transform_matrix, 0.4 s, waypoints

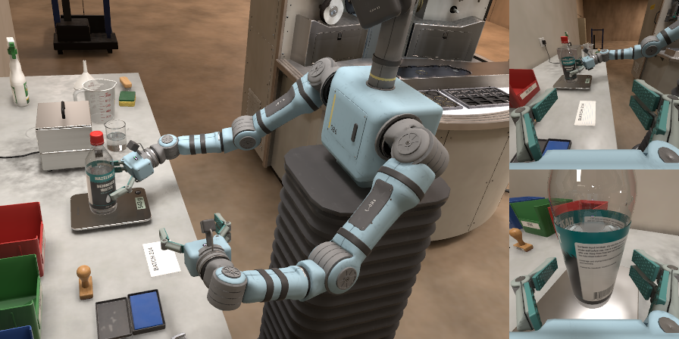R 663 -281 92, 89 36 -27, 38 -93 0, 112. L 493 95 212, 7 -98 -17, -100 -7 0, 112. Camera 676 873 870, -32 -79 -53, -94 32 9
right matrix: 0.248 0.379 0.892 0.663 0.106 -0.925 0.364 -0.281 0.963 0.004 -0.269 0.092; gripper: 0.112
left matrix: 0.011 -0.998 0.066 0.493 -0.174 -0.067 -0.983 0.095 0.985 -0.001 -0.174 0.212; gripper: 0.112

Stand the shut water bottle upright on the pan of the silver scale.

right matrix: 0.239 0.382 0.893 0.607 0.102 -0.924 0.368 -0.303 0.966 0.003 -0.260 0.125
left matrix: 0.011 -0.998 0.068 0.492 -0.175 -0.069 -0.982 0.094 0.984 -0.002 -0.175 0.213
